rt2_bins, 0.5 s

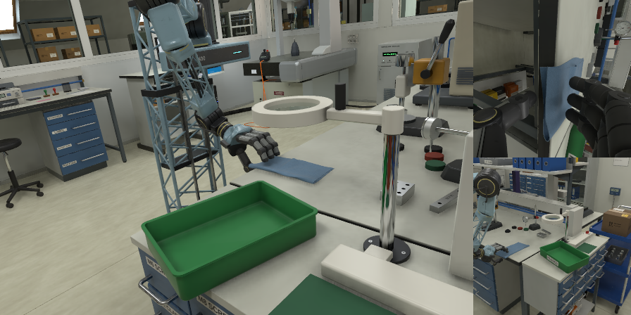R 572 -180 -1, 89 1 -46, 46 0 89, 50, tips 0 -38 176, 30 35 178, 0 36 178, -30 36 178. Camera 1261 -944 407, -69 64 -35, 71 70 -11

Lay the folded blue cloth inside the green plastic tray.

0 127 128 145 128 135 128 170 128 128 128 128 128 128 128 128 128 128 128 128
